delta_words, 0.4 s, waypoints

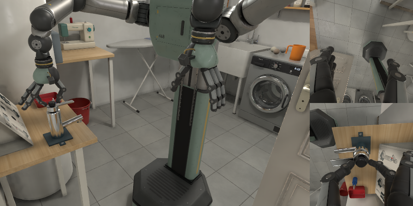R -403 395 781, 0 100 0, -77 0 -64, 33, tips 0 -26 144, 23 100 131, 0 25 146, -23 102 129. L 126 241 556, 0 100 0, -73 0 69, 126, tips 0 76 145, 23 -74 147, 0 -74 147, -23 -74 147. Base. Camera 573, 2 44 90, 100 -5 0

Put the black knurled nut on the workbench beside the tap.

R right 1 tipaway 0 close 8t500504500i500502498m500496500r500500500 L right 0 B500500500
